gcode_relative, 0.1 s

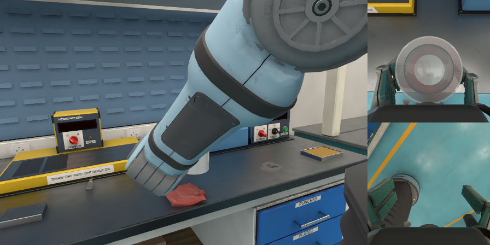R 522 -387 161, 0 0 -100, 0 -100 0, 120. L 427 452 140, 38 40 -83, 72 -70 0, 85. Camera -171 233 339, 90 37 -21, 37 -93 -4

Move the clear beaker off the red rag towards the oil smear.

T1 G91 G1 X-0.1 Y0.0 Z0.0
T2 G91 G1 X14.5 Y-10.9 Z2.1 A-0.1 B0.3 C-1.4 S75.6
